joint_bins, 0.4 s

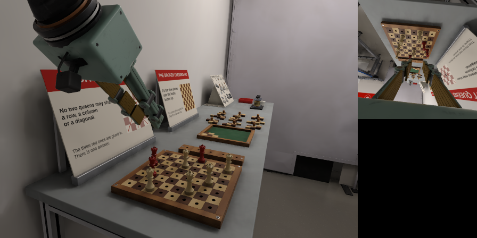R joints -14 61 69 -47 73 -49, 977 -9 1069, -2 -73 -69, 100 -5 3, 40. Torso joints 266. Camera 716 395 1181, 39 -89 -24, -91 -41 4

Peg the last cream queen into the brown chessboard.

done
